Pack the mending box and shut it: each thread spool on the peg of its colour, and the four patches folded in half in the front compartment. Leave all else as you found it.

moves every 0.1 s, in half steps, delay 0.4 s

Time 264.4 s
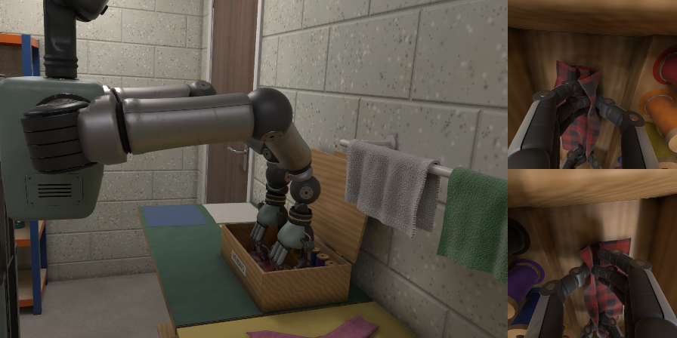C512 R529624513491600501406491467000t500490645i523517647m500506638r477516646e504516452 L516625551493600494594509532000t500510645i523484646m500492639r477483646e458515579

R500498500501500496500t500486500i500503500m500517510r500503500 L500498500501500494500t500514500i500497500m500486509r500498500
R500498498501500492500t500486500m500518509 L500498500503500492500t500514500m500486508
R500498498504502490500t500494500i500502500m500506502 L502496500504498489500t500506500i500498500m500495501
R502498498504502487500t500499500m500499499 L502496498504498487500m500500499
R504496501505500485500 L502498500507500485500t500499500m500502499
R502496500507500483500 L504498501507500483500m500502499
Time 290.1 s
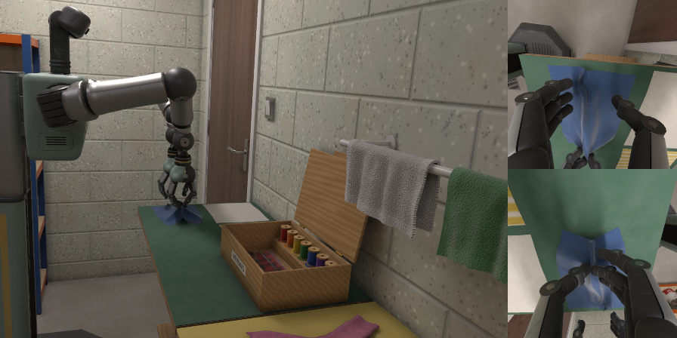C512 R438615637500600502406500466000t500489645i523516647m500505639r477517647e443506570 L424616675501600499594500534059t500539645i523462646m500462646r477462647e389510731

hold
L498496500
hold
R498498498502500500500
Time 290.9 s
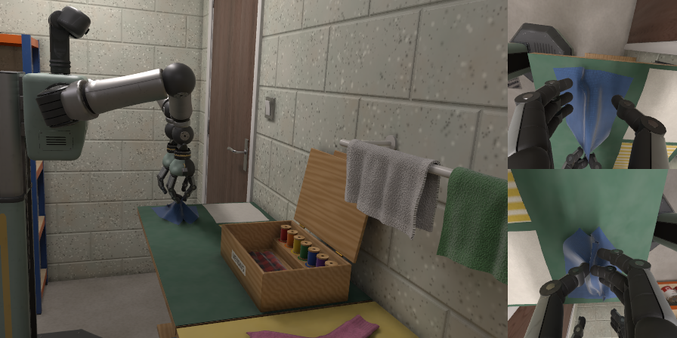C512 R438610637499600503406500466000t500489645i523516647m500504639r477517647e443504569 L424613674501600499594500534060t500539645i523462646m500462646r477462647e388508732

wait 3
R498498500 L498502498t500499500i500501500m500501500r500501500
R498496502 L499506496t500496500i500504500m500504500r500504500
R498494502 L499512492t500495500i500505500m500505500r500505500
R496492501 L500516490i500505500m500505500r500505500
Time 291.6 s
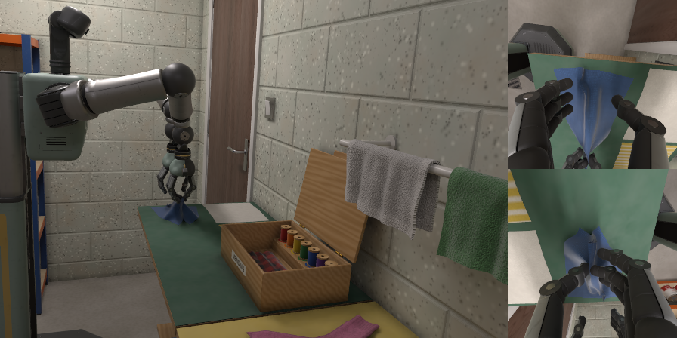C512 R438610637499600504406500466000t500489645i523516647m500504639r477517647e443504569 L424613674501600499594500534060t500539645i523462646m500462646r477462647e388508732

R496488501 L502520486498500500500t500495499i500502500m500502500r500502500
R495486503500498500500 L503524484t500499500m500501500r500501500
R495484503 L502526486t500499500i500501500m500501500r500501500e515516482
R495484503 L502528488e516516480
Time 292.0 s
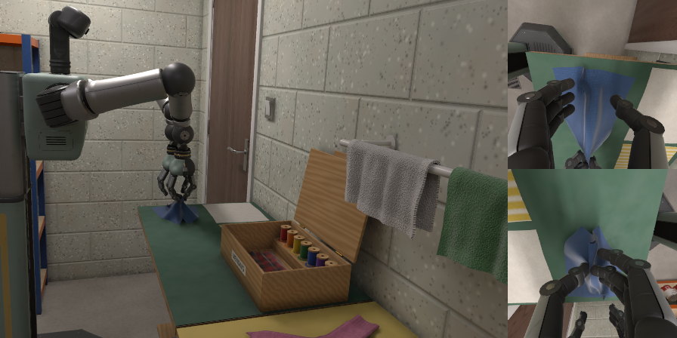C512 R438610637499600504406500466000t500489645i523516647m500504639r477517647e443504569 L424616673501600499594500534052t500536645i523466646m500466647r477466647e390510730

R497488504e497492508 L502528490
R498494502e496492510 L501528492502500500500
R498496502 L499524494
R498496500500500502500 L499520496
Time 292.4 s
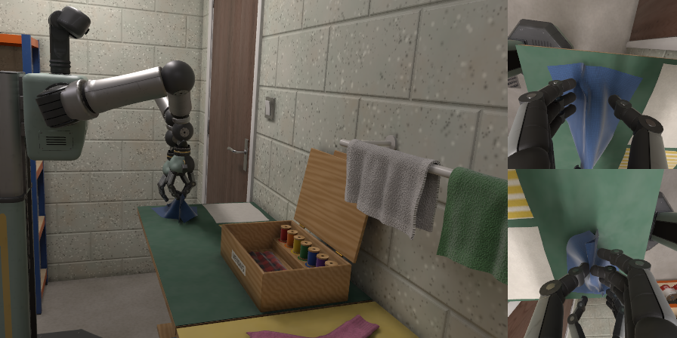C512 R437607638499600504406500466000t500489645i523516647m500504639r477517647e442502569 L425622670500600498594500534049t500534645i523468646m500467647r477468647e393513728

L500514498
R498498500 L498508498
L498504498
hold
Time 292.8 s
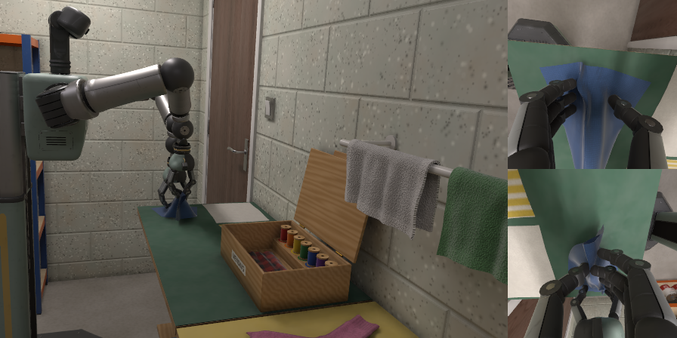C512 R437606639499600503406500465000t500489645i523516647m500504639r477517647e442500570 L425627669500600499594500534049t500534645i523468647m500468647r477468647e395517725

hold
hold
hold
hold
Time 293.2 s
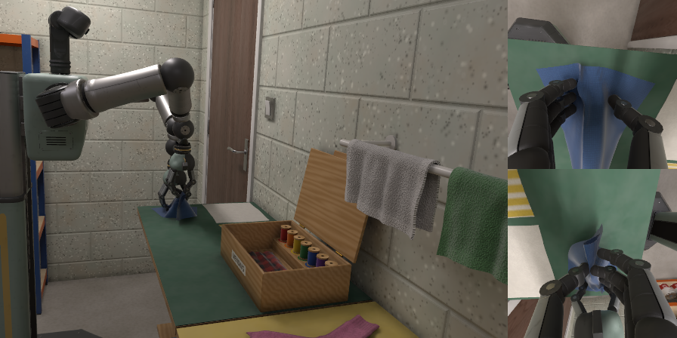C512 R437606639498600503406499465000t500489645i523516647m500504639r477517647e442500570 L426629668500600499594500534049t500534645i523468647m500468647r477468647e395518725

hold
hold
hold
hold
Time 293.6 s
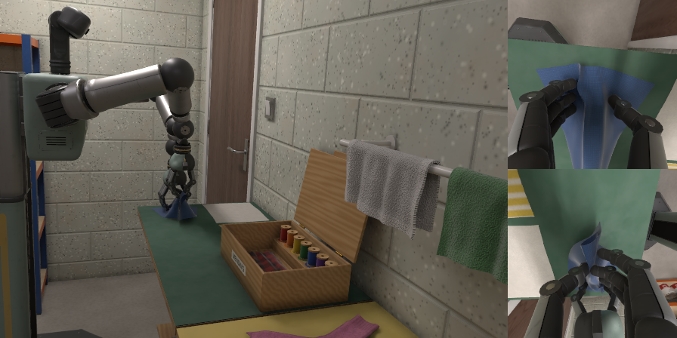C512 R437606639498600503406499465000t500489645i523516647m500504639r477517647e442500570 L426629668500600499594500534049t500534645i523468647m500468647r477468647e395518725

hold
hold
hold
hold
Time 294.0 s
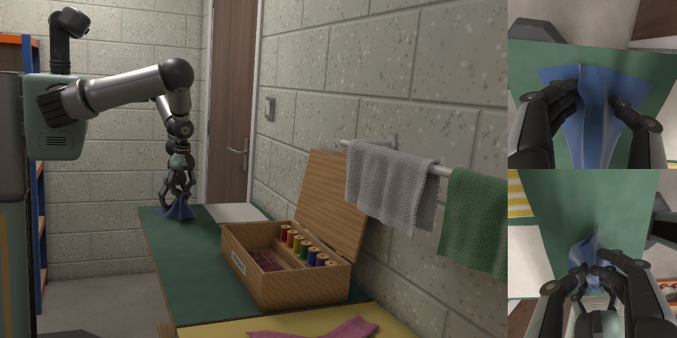C512 R437606639498600503406499465000t500489645i523516647m500504639r477517647e442500570 L426629668500600499594500534049t500534645i523468647m500468647r477468647e395518725

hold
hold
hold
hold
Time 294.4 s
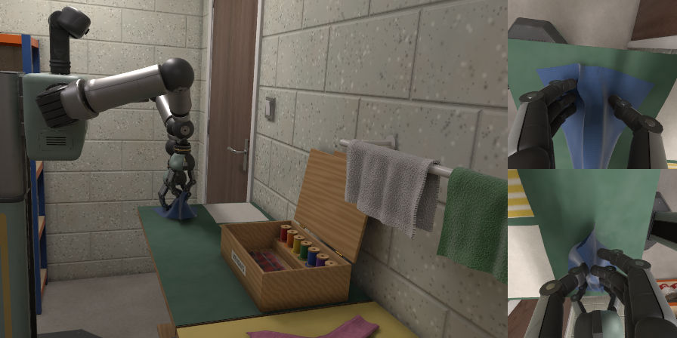C512 R437606639498600503406499465000t500489645i523516647m500504639r477517647e442500570 L426629668500600499594500534049t500534645i523468647m500468647r477468647e395518725

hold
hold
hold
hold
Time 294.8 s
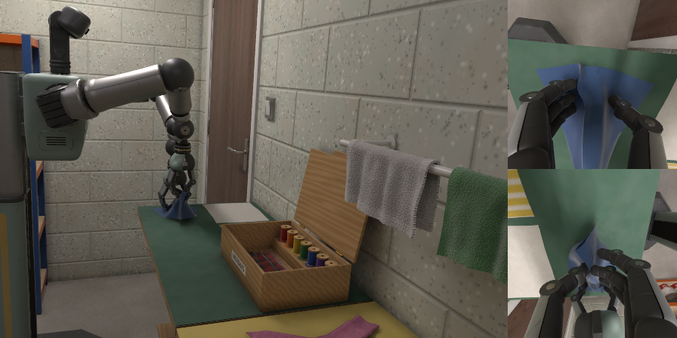C512 R437606639498600503406499465000t500489645i523516647m500504639r477517647e442500570 L426629668500600499594500534049t500534645i523468647m500468647r477468647e395518725

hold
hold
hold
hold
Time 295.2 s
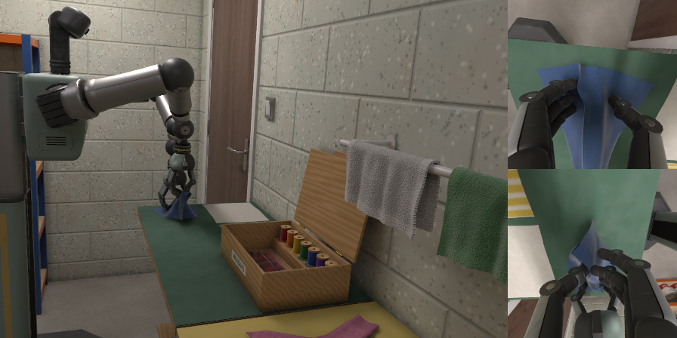C512 R437606639498600503406499465000t500489645i523516647m500504639r477517647e442500570 L426629668500600499594500534049t500534645i523468647m500468647r477468647e395518725

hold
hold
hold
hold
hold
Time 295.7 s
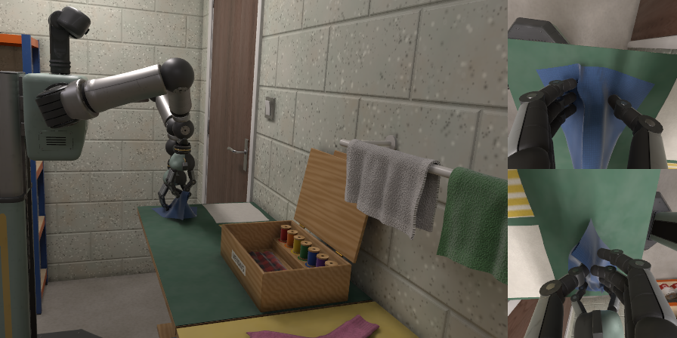C512 R437606639498600503406499465000t500489645i523516647m500504639r477517647e442500570 L426629668500600499594500534049t500534645i523468647m500468647r477468647e395518725

Rm500492496
hold
hold
hold
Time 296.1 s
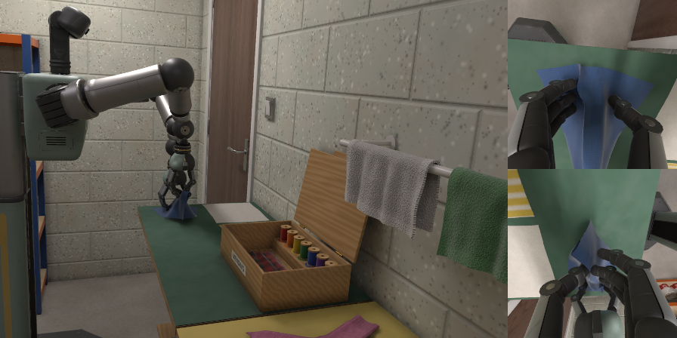C512 R437606639498600503406499465000t500489645i523516647m500505639r477517647e442500570 L426629668500600499594500534049t500534645i523468647m500468647r477468647e395518725

hold
hold
hold
hold
hold
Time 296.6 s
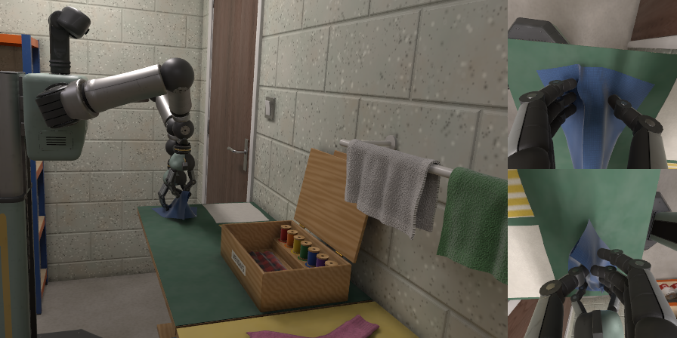C512 R437606639498600503406499465000t500489645i523516647m500504639r477517647e442500570 L426629668500600499594500534049t500534645i523468647m500468647r477468647e395518725

hold
hold
hold
hold
